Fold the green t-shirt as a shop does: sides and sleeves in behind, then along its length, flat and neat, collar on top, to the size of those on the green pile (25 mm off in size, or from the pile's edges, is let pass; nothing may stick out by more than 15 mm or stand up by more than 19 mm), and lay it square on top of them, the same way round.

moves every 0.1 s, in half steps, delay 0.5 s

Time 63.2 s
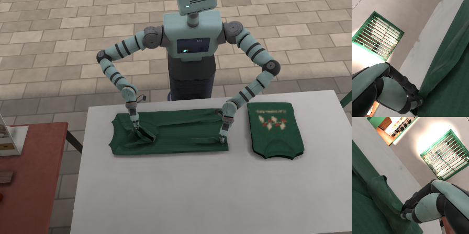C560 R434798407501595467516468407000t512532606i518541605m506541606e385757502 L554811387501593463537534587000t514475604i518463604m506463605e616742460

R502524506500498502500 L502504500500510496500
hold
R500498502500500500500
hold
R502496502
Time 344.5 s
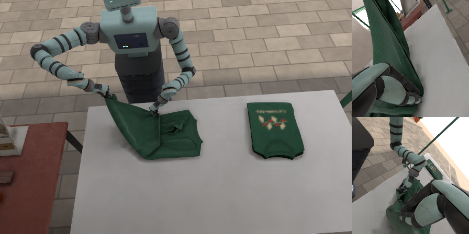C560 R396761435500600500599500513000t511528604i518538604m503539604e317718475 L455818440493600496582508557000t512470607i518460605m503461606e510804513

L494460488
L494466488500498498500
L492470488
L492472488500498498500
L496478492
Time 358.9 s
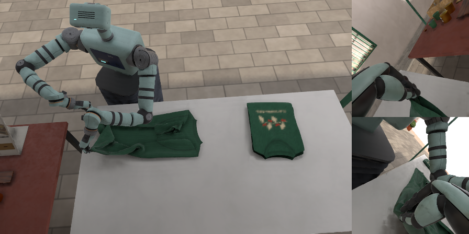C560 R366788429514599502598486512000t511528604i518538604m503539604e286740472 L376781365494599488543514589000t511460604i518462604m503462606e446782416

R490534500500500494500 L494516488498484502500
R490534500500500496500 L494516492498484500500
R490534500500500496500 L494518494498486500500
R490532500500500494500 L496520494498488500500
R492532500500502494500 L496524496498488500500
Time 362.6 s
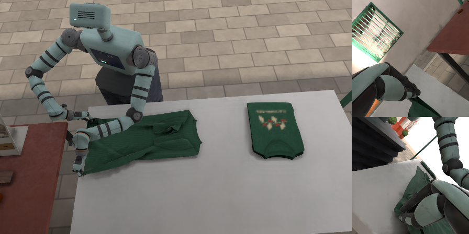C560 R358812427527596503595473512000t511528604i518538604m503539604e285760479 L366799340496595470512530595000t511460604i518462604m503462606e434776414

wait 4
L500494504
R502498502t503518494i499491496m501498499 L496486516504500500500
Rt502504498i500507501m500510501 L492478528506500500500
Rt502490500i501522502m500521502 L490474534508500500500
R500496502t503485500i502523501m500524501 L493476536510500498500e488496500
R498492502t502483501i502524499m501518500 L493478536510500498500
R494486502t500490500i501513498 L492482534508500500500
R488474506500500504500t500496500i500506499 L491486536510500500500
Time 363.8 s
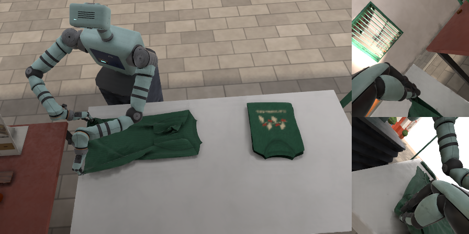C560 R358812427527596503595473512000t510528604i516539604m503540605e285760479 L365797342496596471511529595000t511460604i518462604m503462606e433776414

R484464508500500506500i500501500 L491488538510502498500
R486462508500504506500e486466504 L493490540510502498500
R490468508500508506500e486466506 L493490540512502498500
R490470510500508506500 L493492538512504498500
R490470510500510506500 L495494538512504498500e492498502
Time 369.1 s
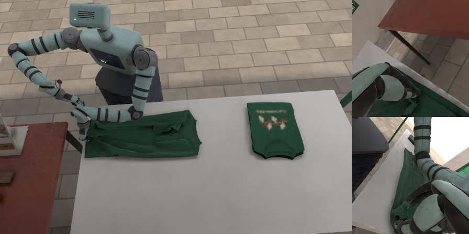C560 R347789439509600498596491473040t513513604i518565605m504565606e272733495 L357815399504598517520483596000t511459604i518462604m503462606e432789425

L496498502
hold
hold
hold
Lm502508495
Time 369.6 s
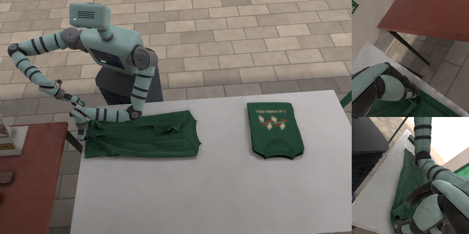C560 R347789439509600498596491473040t513513604i518565605m504565606e272733495 L355816399504598517520483596000t511459604i518462604m503462606e430788425

Lt504484493i498510495m501504497
Lt502502498i500496500m500490500
Lt502516501i500482502m500479502
Lt502522501i500480501m500482500
Lt502527501m501484499
Lt501516500m502487497
Lt500506500m503489498
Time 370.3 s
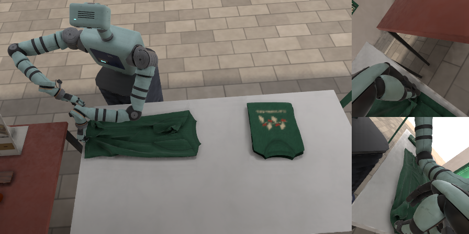C560 R347789439509600498596491473040t513513604i518565605m504565606e272733495 L354816399504598517520483596000t511459604i518461605m502462606e430787424

Lm502491499
Lm500500501
Lt500499500m499504501
Lm499506502
Lm499504501
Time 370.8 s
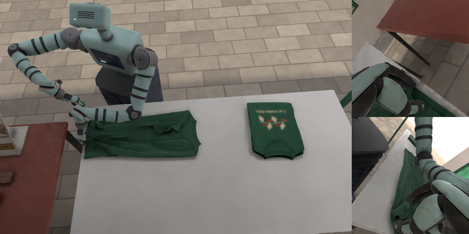C560 R347789439509600498596491473040t513513604i518565605m504565606e272733495 L354816399504598517520483596031t513483604i518441606m503439604e430787424

L500496500
L494494502
L488492502
L482492502e484480490
L480486502e484470482
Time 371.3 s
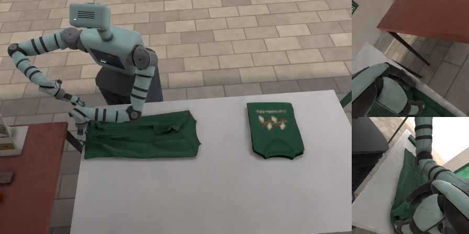C560 R347789439509600498596491473040t513513604i518565605m504565606e272733495 L354816399504598517520483596031t513483604i518440606m504438605e430787424

L480480502e482472486
L482472502e480478492
L484462500e482474488
L494452498500510502500e498462474
L504444498498524502500e514464470
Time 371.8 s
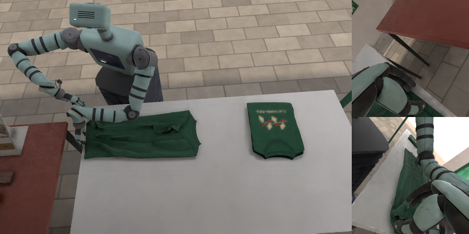C560 R347789439509600498596491473040t513513604i518565605m504565606e272733495 L351815399504598517520483596030t513482604i518440606m503439606e427785423

L510444496498530504500
L514450494498532504500
L516456494498532504500
L516458492498532504500
L518460490498532502500
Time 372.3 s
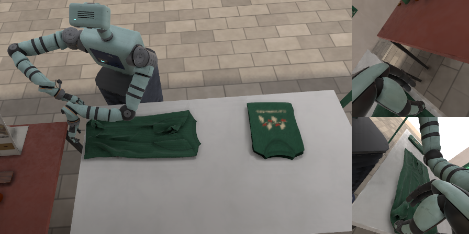C560 R347789439509600498596491473040t513513604i518565605m504565606e272733495 L346806398504599516525483595030t513482604i518440606m503439605e423777419

L520460490498530502500
L522462490498532504500
L524462488498532504500
L524464486498530504500
L524466486498530504500
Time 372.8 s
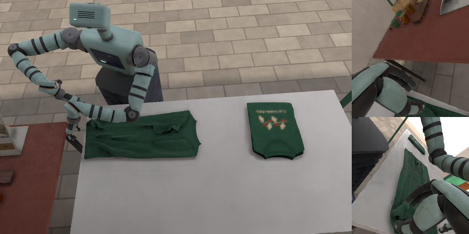C560 R347789439509600498596491473040t513513604i518565605m504565606e272733495 L350794396505599512554487583030t513482604i518440606m503439605e430772413

L526466486498532502500
L528466486498532502500
L528474486498532504500
L528486484498532504500
L530494482498530504500
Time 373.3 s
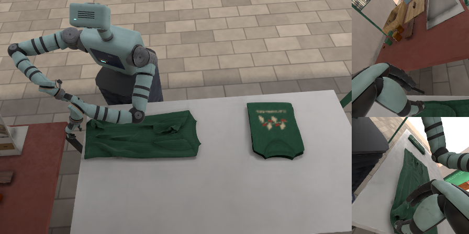C560 R347789439509600498596491473040t513513604i518565605m504565606e272733495 L355784392505600508576491564030t513482604i518440606m503439605e438769409

L530498484498530504500
L530498484498532502500
L532498482498532502500e510508502
L532496482498532504500
L532498482498532504500
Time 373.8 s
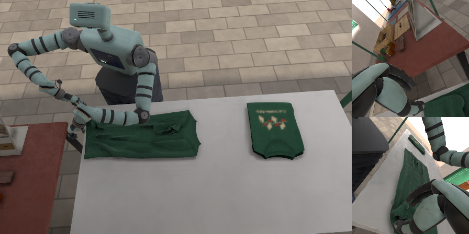C560 R347789439509600498596491473040t513513604i518565605m504565606e272733495 L362778387504600505592495538030t513482604i518440606m503439605e445767408

L534498480496530502500
L536496479496530502500
L526496486498522502500
hold
L502496500500502500500
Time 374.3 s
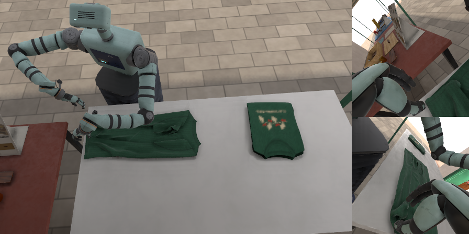C560 R348789439509600498596491473040t513513604i518565605m504565606e272733495 L370778382501600502600498508030t513482604i518440606m503439605e450769408

L500496502
Ri500501500m500501500
R506498496502508504500
R514500486504520508500
R520502482504526508500
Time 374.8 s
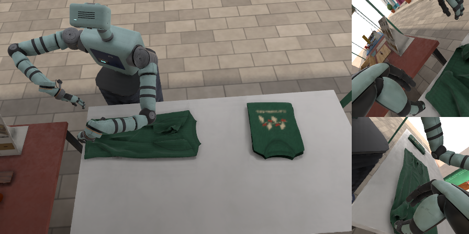C560 R348789439509600498596491473040t513513604i518565605m504565606e272733495 L376779378500600500599500489030t513482604i518440606m503439605e453769408

R520502482504526508500
R518504482506526510500
R518506482506526510500
R518508482504526510500
R518508484504526510500
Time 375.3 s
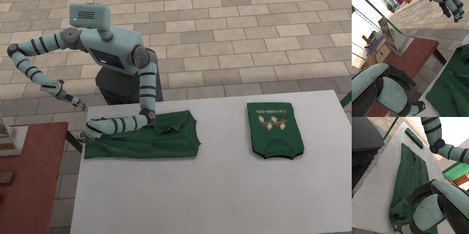C560 R349789436505600499593495464041t513513604i518566605m504566606e273731493 L376778378500600500599500489030t513482604i518440606m503439605e453768408

R518508484504528510500
R516510482504528508500
R516512482504526508500
R516512482506526510500
R516514482506526510500
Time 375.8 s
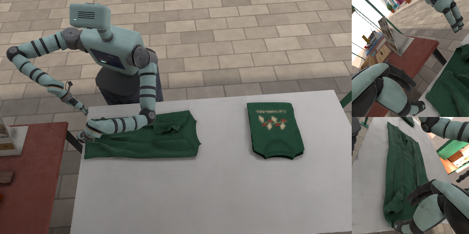C560 R353792431497600505581505442041t513513604i518566605m504566606e278727484 L376778378500600500599500489030t513482604i518440606m503439605e453768408

R514516482506526508500
R514516484508526506500
R514518484508526504500
R514522482508526504500
R514526482508526506500
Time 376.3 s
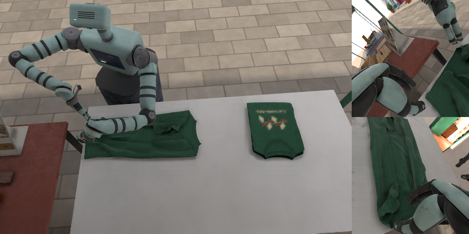C560 R357796426490599512563515424041t513513604i518566605m504566606e285726474 L376778378500600500599500489030t513482604i518440606m503439605e453768408

R514526482510526506500
R512526484508526506500
R508518490504518504500
R504506498
R500498502500502500500
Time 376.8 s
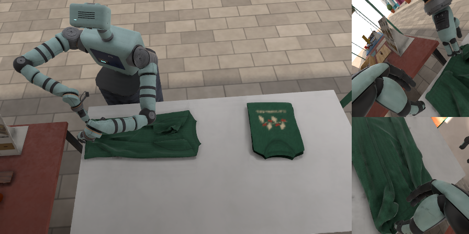C560 R361802420490597523541525412041t513513604i518566605m504566606e293727465 L376778378500600500599500489030t513482604i518440606m503439605e453768408

hold
hold
R500504502
R500510502500502500500
R502514502500504500500
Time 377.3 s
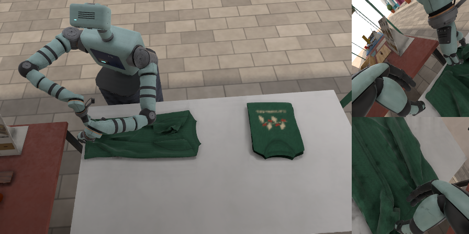C560 R363807417491595530526531409041t513513604i518566605m504566606e301729459 L376779377500600500599500489030t513482604i518440606m503439605e453768408

R502516502498504500500
R500516502498504498500
R500516504500504498500
R500514502500504500500
R502514502500504500500
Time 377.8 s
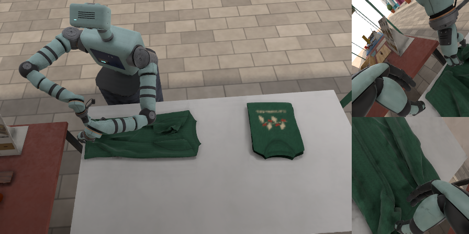C560 R363809417491595530525532408041t513513604i518566605m504566606e301730459 L376779377500600500599500489030t513482604i518440606m503439605e453768408

R502510502500504500500
hold
hold
hold
hold
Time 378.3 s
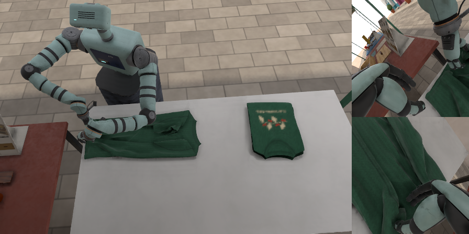C560 R363814417493595530521531407041t513513604i518566605m504566606e301733458 L376778377500600500599500489030t513482604i518440606m503439605e453768408

hold
R496496502
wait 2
R502500506498500500500t500501500i500499500m500498500
R504500506t500505500i500495500m500495500
R502500506m500495500
Rt500505500m500495500
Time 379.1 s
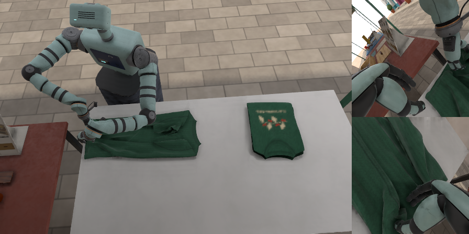C560 R363815417493595531520531407041t513513604i518566605m504566606e302734458 L376779377500600500599500489030t513482604i518440606m503439605e453768408

R498498504t500504500i500496500m500494500
R498498506t500504500i500496500m500494500
R500500506t500504500i500496500m500494500
Rt500504500i500496500m500494500
R500498506t500504500i500496500m499494500
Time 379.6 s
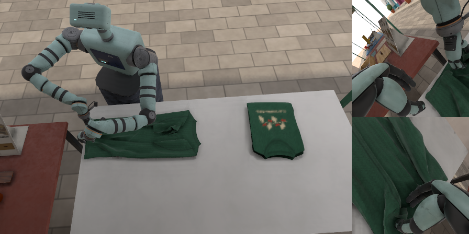C560 R364815418494595530520531407034t513516604i518563605m504563606e302735458 L376778377500600500599500489030t513482604i518440606m503439605e453768408

R500498506t500504500i500496500m499494500
R500500506t500504500i500496500m500494499
Rt500504500i500496500m500494499
R498498504t500505500i500496500m500494500
R498498504t500505500i500496500m500495500
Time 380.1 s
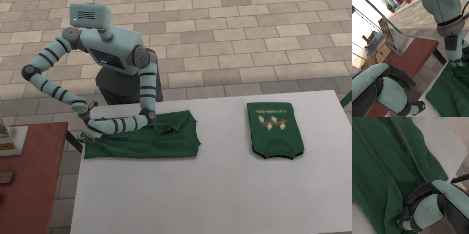C560 R363816418494595530520531407022t513521605i518557605m504554606e301735458 L376779377500600500599500489030t513482604i518440606m503439605e453768408

R500500506t499505500i500496500m500495500
R500500506t499505500i500495500m500494500
Rt500506500i500495500
Rt500507500i500495500
Rt500508500i500494500
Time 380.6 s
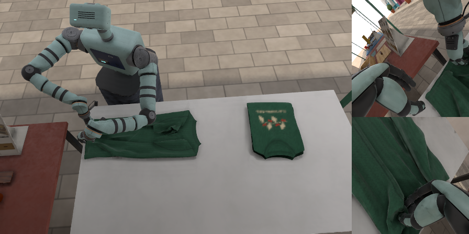C560 R363816419494595530520531407010t513527605i518551605m503546605e301735458 L376779377500600500599500489030t513482604i518440606m503439605e453768408

Rt500504499i500493499
Ri500493498m501496498
Rt501510498m501495498
Rt501517496i499493498m501494497
Rt502522494i499493497m501493496
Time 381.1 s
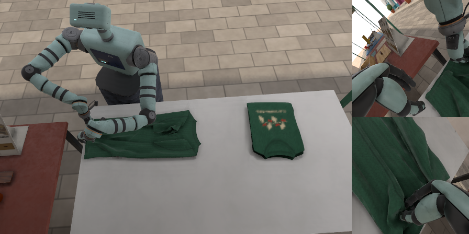C560 R363817420494595530520531407002t512530606i518546606m503541607e301736459 L376779377500600500599500489030t513482604i518440606m503439605e453768408

Rt502522494i498492497
hold
hold
hold
Rt502523493i500489496
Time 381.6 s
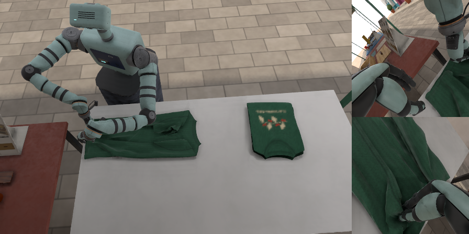C560 R363817420494595530520531407000t512529607i518541605m503541607e301736459 L376779377500600500599500489030t513482604i518440606m503439605e453768408

R500496502t503530489i499484493m500489494
R498484500496500498500t503532487i499483492m500488493
R496472500492502498500
R494468498490502498500
R492468496490502498500
R492470496490502498500
